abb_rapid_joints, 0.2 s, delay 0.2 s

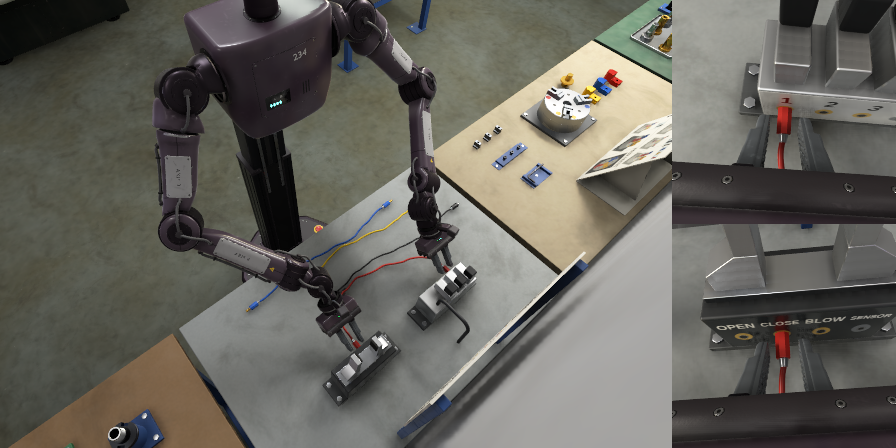R joints 34 32 -74 75 2 -38 -109, 603 -138 53, 70 6 -71, 8 -100 0, 29. L joints 23 38 -56 81 -6 -42 -109, 579 222 54, 63 5 -77, 7 -100 0, 28. Torso joints 939. Base. Camera 840 -374 1209, -42 31 -85, 58 81 0
T_ROB_R: MoveAbsJ [33.5,31.9,-73.6,74.7,2.4,-38.0,-108.5], vmax, fine, tool0;
T_ROB_R: g_MoveTo 28.5;
T_ROB_L: MoveAbsJ [22.8,38.4,-56.2,81.0,-5.6,-42.2,-109.3], vmax, fine, tool0;
T_ROB_L: g_MoveTo 27.6;
Set_torso [939.3];
Set_base [0.0,0.0,0.0];

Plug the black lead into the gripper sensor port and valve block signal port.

T_ROB_R: MoveAbsJ [33.6,31.7,-73.6,74.5,2.3,-37.9,-108.5], vmax, fine, tool0;
T_ROB_L: MoveAbsJ [22.9,38.3,-56.1,80.9,-5.7,-42.2,-109.2], vmax, fine, tool0;
